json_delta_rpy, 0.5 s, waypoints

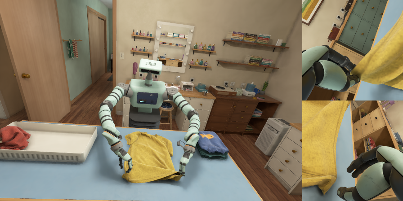R 753 -137 872, 20 -1 -98, 54 84 10, 29, tips 13 19 104, 18 60 105, 4 60 105. L 777 179 868, 38 0 -93, -76 57 -31, 0, tips 11 -42 102, 19 -47 105, 3 -43 104. Base. Camera 1271 -110 1514, -91 12 -41, 8 99 11

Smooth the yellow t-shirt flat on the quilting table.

{"right": {"position": {"x": 8.2, "y": 14.1, "z": -10.5}, "rotation": {"roll": 3.4, "pitch": 2.8, "yaw": -19.4}, "grip": 0.33, "thumb": {"thumb_x": 0.0, "thumb_y": 3.2, "thumb_z": 0.0}, "index": {"index_x": 0.0, "index_y": -2.8, "index_z": 0.3}, "middle": {"middle_x": 0.0, "middle_y": -0.8, "middle_z": 0.0}}, "left": {"position": {"x": -0.1, "y": -0.5, "z": 0.2}, "thumb": {"thumb_x": 2.1, "thumb_y": -3.1, "thumb_z": -1.6}, "index": {"index_x": -2.1, "index_y": 7.4, "index_z": -2.4}, "middle": {"middle_x": 0.1, "middle_y": 0.6, "middle_z": -0.2}}}
